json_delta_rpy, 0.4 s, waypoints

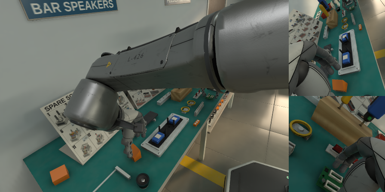R 452 -214 25, 2 0 -100, 99 -17 2, 56, tips 13 15 134, 25 87 135, 6 87 135, -11 43 71. L 566 486 218, 0 0 -100, -21 98 0, 66, tips 12 -10 134, 26 -92 135, 7 -92 135, -11 -44 71. Base. Camera 347 744 565, 48 -73 -49, -86 -49 -11

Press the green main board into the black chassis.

{"right": {"position": {"x": 0.2, "y": -0.1, "z": -7.3}, "rotation": {"roll": 0.0, "pitch": -0.1, "yaw": 0.0}, "grip": 0.53, "thumb": {"thumb_x": -0.2, "thumb_y": -0.5, "thumb_z": 0.0}, "index": {"index_x": 0.0, "index_y": -0.3, "index_z": 0.0}, "middle": {"middle_x": 0.0, "middle_y": 0.6, "middle_z": 0.0}, "ring": {"ring_x": 0.0, "ring_y": 0.1, "ring_z": 0.0}}, "left": {"position": {"x": -0.1, "y": -0.1, "z": 0.0}, "thumb": {"thumb_x": 0.3, "thumb_y": -0.1, "thumb_z": 0.0}, "index": {"index_x": 0.0, "index_y": 0.4, "index_z": 0.0}, "middle": {"middle_x": 0.0, "middle_y": -0.2, "middle_z": 0.0}, "ring": {"ring_x": 0.0, "ring_y": 0.0, "ring_z": 0.1}}, "base": {"forward": 0.0, "left": -0.1, "turn_left": 0.0}}
